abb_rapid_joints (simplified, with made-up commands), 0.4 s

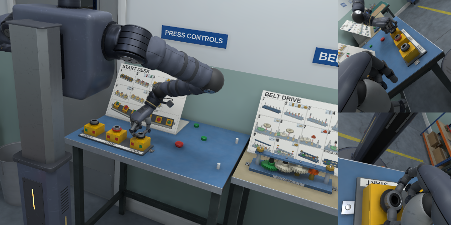R joints 59 45 -97 103 100 -69 -99, 319 -151 59, -1 0 -100, -85 52 0, 16, tips 17 25 107, 18 67 108, 7 45 63, -10 42 56, -22 42 51. L joints 32 72 -48 86 129 -81 -102, 398 359 171, -5 -26 -97, 16 95 -26, 19, tips 15 -23 125, 15 -70 125, 6 -43 74, -10 -41 66, -22 -39 59. Torso joints 789. Camera -843 -676 700, 88 30 -38, 36 -93 8
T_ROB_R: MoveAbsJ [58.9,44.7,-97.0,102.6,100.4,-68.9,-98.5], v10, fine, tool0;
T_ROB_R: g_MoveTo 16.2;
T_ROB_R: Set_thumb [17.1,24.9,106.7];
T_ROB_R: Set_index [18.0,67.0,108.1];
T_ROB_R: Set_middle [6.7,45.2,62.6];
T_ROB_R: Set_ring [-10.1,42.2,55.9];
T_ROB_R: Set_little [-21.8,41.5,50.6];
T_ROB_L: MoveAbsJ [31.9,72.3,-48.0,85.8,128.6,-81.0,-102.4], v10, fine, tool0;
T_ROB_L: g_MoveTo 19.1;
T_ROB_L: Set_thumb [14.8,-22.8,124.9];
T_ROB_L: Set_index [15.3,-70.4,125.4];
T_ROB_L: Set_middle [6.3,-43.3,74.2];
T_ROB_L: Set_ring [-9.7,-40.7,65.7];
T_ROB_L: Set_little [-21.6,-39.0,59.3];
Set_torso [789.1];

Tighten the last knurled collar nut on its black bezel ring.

T_ROB_R: MoveAbsJ [55.4,51.5,-94.8,107.1,98.6,-56.0,-83.3], v80, fine, tool0;
T_ROB_R: g_MoveTo 1.0;
T_ROB_R: Set_thumb [17.9,33.4,103.5];
T_ROB_R: Set_index [19.3,56.9,103.9];
T_ROB_R: Set_middle [6.7,45.2,62.5];
T_ROB_R: Set_ring [-10.6,41.8,56.4];
T_ROB_R: Set_little [-21.0,40.7,51.2];
T_ROB_L: g_MoveTo 19.2;
T_ROB_L: Set_thumb [14.9,-22.9,125.0];
T_ROB_L: Set_index [15.2,-69.8,125.4];
T_ROB_L: Set_middle [6.2,-43.4,74.4];
T_ROB_L: Set_ring [-9.7,-40.5,65.1];
T_ROB_L: Set_little [-21.3,-39.2,58.6];
